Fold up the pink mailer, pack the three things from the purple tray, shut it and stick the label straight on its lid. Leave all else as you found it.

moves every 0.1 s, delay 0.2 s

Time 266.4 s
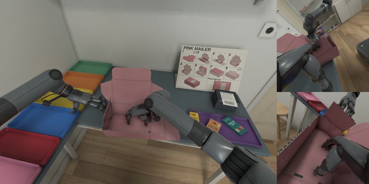C541 R501655360500600501402500519079t517498624i528593625m506595624r483595621e575603286 L440631360512599500401512501096t517537606i532370606m506369607r480370604e388581280 E509541

Rm500498501 L500502502500500500500
Rm500499501
Rt500506501 Li500499500
Rt500505501i500500501 L501501502t500498502i500502503m500503503r500503502
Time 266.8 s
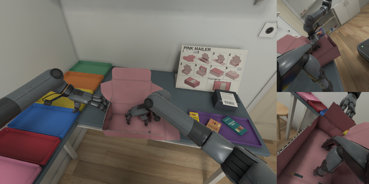C541 R501655360500600501402500519080t517498623i528593625m506595624r483595621e575603286 L440631361513599500401513501096t517537606i532370606m506369607r480370604e389581281 E509541

Rt500504501 L502498502500501498500t500494506i499508508m500508508r501508507
Rt500503500 L503495503500501496500t500489509i498513510m500511510r501511510
L506495503499501495500i498514510m500512509r501511509
Rt500505501i500499500 L508497502499502495500t500488507i498514509m500513509r501512508
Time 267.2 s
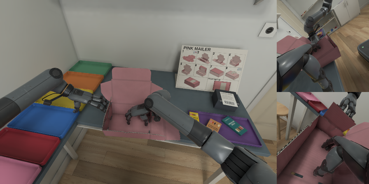C541 R501655360500600501402500519079t517498624i528593626m506595624r483595621e575603286 L441630361516599500401516502096t517532612i531377613m506376614r480376610e389581281 E509541

Rt500505501 L510499502500502494500t500490505i499512508m500513508r501513508
Rt500504501 L512500502500501494500i499511505m500512505r501512506
Ri500500499 L512500502499501495500i499512503m500513502r501512503
L512500502499501495500t500498501i499509502m500512501r501512501
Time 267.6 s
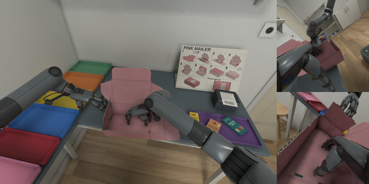C541 R501655360500600501402500519079t517498624i528593625m506595624r483595621e575603286 L446628361525597499403525505096t517519619i529394623m506392624r482391620e390584282 E509541

L512501501499501495500t500497501i499509500m500513500r501512500
L511502500499501494500t500494503i499510500m500512500r501512500
Rt500503500m500500501 L511502501500502494500t499490504i499510500m500512500r501511500
Ri500501500 L511502501500502495500t499489503i499512500m500512500r501511500
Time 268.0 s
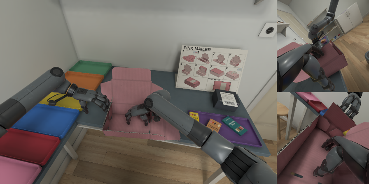C541 R501655360500600501402500519080t517497624i528593624m506595624r483595621e575603286 L451628360533594498406533506090t517515621i528409625m506408624r483407621e392586282 E509541

L510501501499501496500t500490502i500505500m500505500r501511500
L508502502499501497500t500490500i500504500m500505500r500505500
Rt500502501 L507504502499500497500t500489500i500502500m500502500r500504500
L507507502499500496500t500490499
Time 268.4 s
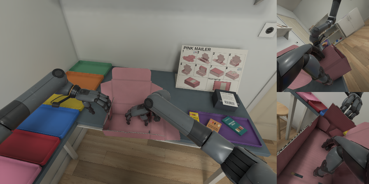C541 R501655360500600501402500519080t517497623i528593624m506595624r483595621e575603286 L455628360539592497408539508066t517502624i527419625m506419624r484419621e394589283 E509541

L506509502500500495500t500489500
Rt500502500 L506510502500500496500t500498500i500501500
L505509501499500497500t500494500i500504500m500503500
L505509501499500498500t501487499i499508499m500505499
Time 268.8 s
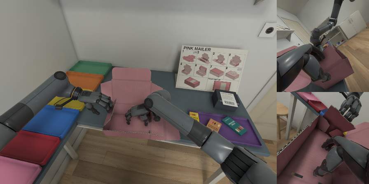C541 R501655360500600501402500519080t517498624i528593624m506595624r483595621e575602286 L458630360545589497411546508053t517490624i526421625m506420624r485421621e396592283 E509541

L504510501t501481498i499510499m500506499
L504510502t500499500i500496500m500498500
L504509502i501491501e500499501
L504509502500500503500i501489501m500495501
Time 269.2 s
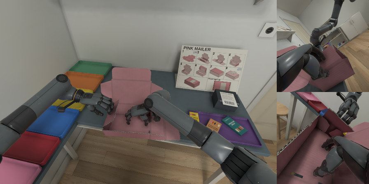C541 R501655360500600502402500519080t517497623i528593624m506595624r483595621e575603286 L459632360548588496412548508033t518477623i526429624m506425624r485421621e397594283 E509541

L504508502500500504500i501490501
L503508502500500504500
L502506502500500503500i501494500
hold
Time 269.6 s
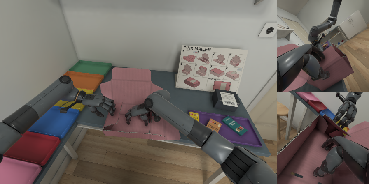C541 R501655360500600501402500519080t517497623i528593624m506595624r483595621e575603286 L461635360544590496411544508049t517485624i527419625m506421624r485421621e397593284 E509541

Li500499500
Li500504500
Li500505500
L497503502
L494502502i500504500m500499501
L493502503
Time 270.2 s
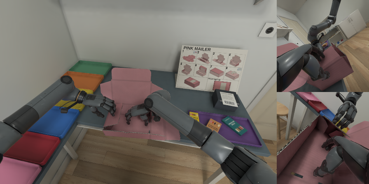C541 R501655360500600501402500519080t517497623i528593624m506595624r483595621e575603286 L461635360543590497410544508049t517486624i527419625m506421624r485421621e397593284 E509541

L493503503
L495504503
L497505502i500499500m500502500
L499507502
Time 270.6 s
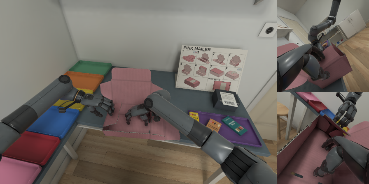C541 R501655360500600501402500519080t517498623i528593624m506595624r483595621e575603286 L458635360543590497410544508049t517486624i526422625m506419625r485421621e396592284 E509541

L499509501m500503500
L500510501m500504500
L501511501
L502511501m500505500
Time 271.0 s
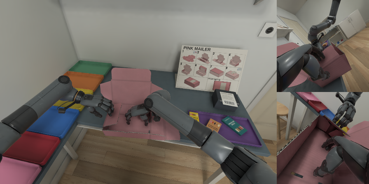C541 R501655360500600501402500519080t517498623i528594624m506595624r483595621e575603286 L458636360544590497411544508050t517486624i526421625m506418625r485421621e397593284 E509541

L502511501i500501500m500506500
hold
Lm500507500
L499508501
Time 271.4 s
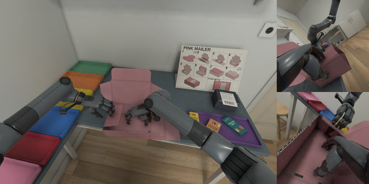C541 R501655360500600502402500519080t517498623i528594624m506595624r483595621e575603287 L459637360544590497411544508049t517486624i526421625m506418625r485421621e397594284 E509541

hold
Lm500507499
Lm500508499
Lt500497500i500503500m500507499r500503500
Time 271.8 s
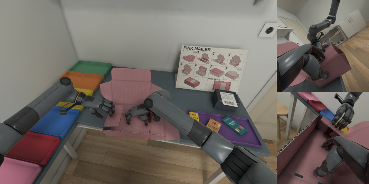C541 R501655360500600502402500519080t517498623i528594624m506595624r483595621e575603287 L459637360544590497411544508049t517486624i526421625m506419625r485421621e397594284 E509541

L498508501t500495500i500505500m500510500r500505500
Lm500511500r500505500
Lt500496500i500505500m500505500r500505500
Lt500496500i499505500m500506499r500505500
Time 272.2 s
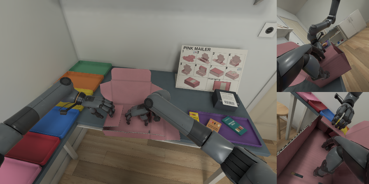C541 R501655360500600502402500519080t517498623i528594624m506595624r483595621e575603287 L459637360544590497411544508044t517483624i526423625m506420625r485424621e397594284 E509541

Lt500496500i499505500m500507499
Lt500496500m500506499
L498508502
Lm500506499
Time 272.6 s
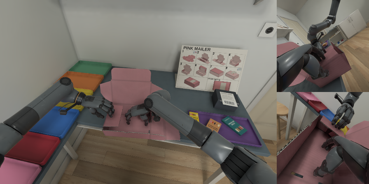C541 R501655360500600502402500519080t517498623i528594624m506595624r483595621e575603287 L459637360544590497411544508038t517478624i526425625m506422625r485429621e397594284 E509541

hold
hold
hold
hold
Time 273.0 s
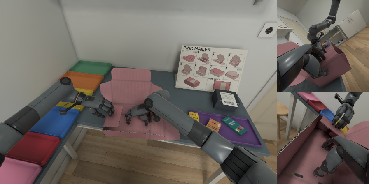C541 R501655360500600502402500519080t517498623i528594624m506595624r483595621e575603287 L459637360544590497411544508036t517476624i526425625m506422625r485430621e397594284 E509541

hold
Lt500497499i500505499m500502499
Lt500491498i499508499m500504499
Lt501485497i499511498m500506499
Lt501485496i499513497m500506498
Lm500506498
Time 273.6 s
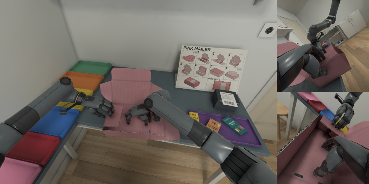C541 R501655360500600502402500519080t517498623i528594624m506595624r483595621e575603287 L459637360544590496411544508028t517469622i526426625m506423625r485430621e397594284 E509541

Lt499513503i500504500m500506500
Lt499516503m500505501
Lt499507502i500502500m500499501r500501500
Lt500504500i500503499m500504500r500500499
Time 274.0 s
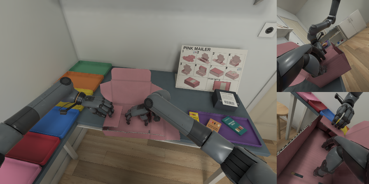C541 R501655360500600502402500519080t517498623i528594624m506595624r483595621e575603287 L459637360544590497411544508029t517472623i526427625m506426624r485430621e397594284 E509541

Li500504499m500505500r500500499
Lt500502500m500507500r500499500
Li500505499m500507500
Lm500508500
Li500505500m500508500
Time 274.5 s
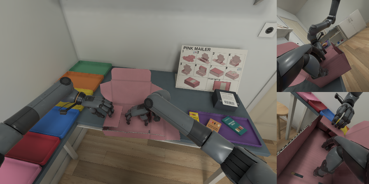C541 R501655360500600502402500519080t517498623i528594624m506595624r483595621e575603287 L459637360544590497411545508032t517476623i526430624m506427625r485429621e397594284 E509541

Lm500509500
hold
L497511502m500509499
L497513502m500509498
L497514502m500510498
L497515502
L497517502m500511497
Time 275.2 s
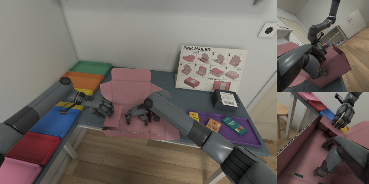C541 R501655361500600502402500519080t517498623i528594624m506596624r483595621e575603287 L459637361545589497411545509031t517477623i526430625m506427626r485429621e397594284 E509541

L497518502i500503499
L497519502m500512497
L497519502m500513496
L497519502m500514496
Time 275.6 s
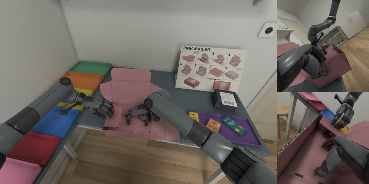C541 R501655361500600502402500519080t516498623i528594624m506596624r483595621e575603287 L459638361546589497412546509033t517477623i526429625m506426625r485429621e398595285 E509541

Lm500515496
Li500505499m500516496
hold
Lm500517495
L495516502
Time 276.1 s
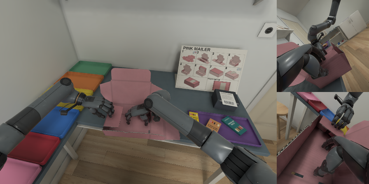C541 R501655361500600502402500519080t516498623i528594624m506596624r483595621e575603287 L459638361546589497412546509032t517477623i526429624m506426625r485429621e398595285 E509541

L494514502i499505500m500518495
L494512502
L494510502m500518495
L494509503499499504500m500518495
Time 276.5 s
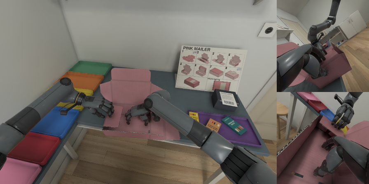C541 R501655361500600502402500519080t516498623i528594624m506596624r483595621e575603287 L459637361546589497412546509031t517477623i526430624m506428625r485429621e397594285 E509541

L495509503
L497507503i500498500m500511497
Li500496500m500509497
Lm500507498
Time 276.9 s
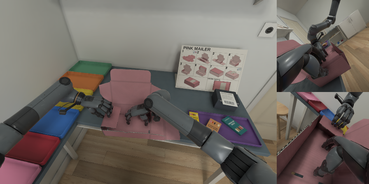C541 R501655360500600502402500519080t517498623i528594624m506596624r483595621e575603287 L458637360544590497411544508025t517477623i525434624m506436623r485429621e397594284 E509541

Lm500506498
R503513499t500504501i500496501m500497501r501492500 Lm500505498
R502506499t500514501i499490501m500494501 Lm500505499
R502498499t501526500i499484500m500491500 Lm500504499
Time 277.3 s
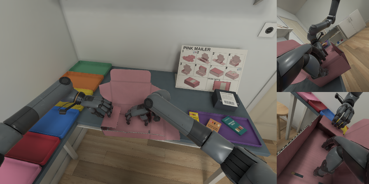C541 R501655360500600502402500519080t517498623i528594625m506596624r483593621e575603287 L458637360544590497411544508027t517477623i526430624m506435623r485429621e397594284 E509541

R502489500t502534498i499480500m500488500 Lm500504499
R501480501t502529495i499483498m500489499r500496500 Lm500503500
R502475502t500490500i500504500m500496501 Lm500502500
R504473502500499500500t499480501
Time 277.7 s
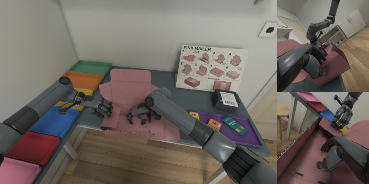C541 R502650359501600500402501519032t518530622i526574625m506584624r484586621e577601286 L458637360544590497411544508028t517476623i526430624m506434623r485429621e397594283 E509541

R506473502 Lm500502500
R508475503499499500500 Lm500501501
R511480504499499500500
R515486505500498500500 Lm500501501
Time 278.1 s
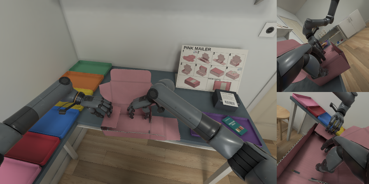C541 R505638360501600500402501517055t517511624i527583625m506583625r484583621e580598288 L458637360544590497410544508028t517476623i526430624m506433623r485429621e397594283 E509541

R522491505500498500500 Lm500501501
R527495505499498500500 Lm500501501
R527503506499497500500
R522510507
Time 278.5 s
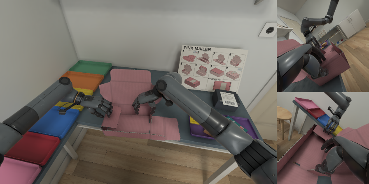C541 R514633361501600500401501515056t517511623i527583625m506583625r484583621e585595288 L458637360544590497410544508030t517477623i526430624m506430625r485429621e397594283 E509541

R513516505500498500500 L499505501m500502500
R505520502
R501521501
R500520501
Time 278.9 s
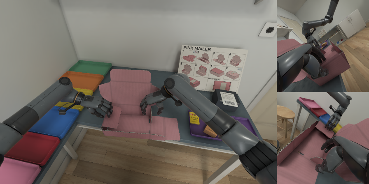C541 R520639363501600500401500511056t517511623i527583625m506583625r484583621e586596286 L458638360544590497410544508030t517477623i526430624m506429625r485429621e397594283 E509541

R500513501
hold
Lm500503499
Lm500504499
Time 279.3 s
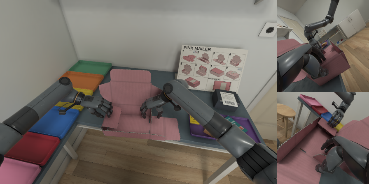C541 R520644363501600500401501511056t517511623i527583625m506583625r484583621e585598286 L458638360543590497410544508030t517477623i526430624m506429625r485429621e397594283 E509541

hold
hold
R499500500
R499500499
hold
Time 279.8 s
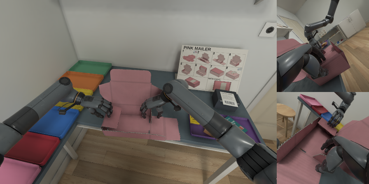C541 R520644363501600500401501511056t517511623i527583625m506583625r484583621e585598286 L458638360543590497410544508030t517477623i526430624m506429625r485429621e397594283 E509541

hold
Lm500504500
hold
R499501501t500506500i500496500m500495500r500495500
hold
R498501501i500495500m500495500r500495500
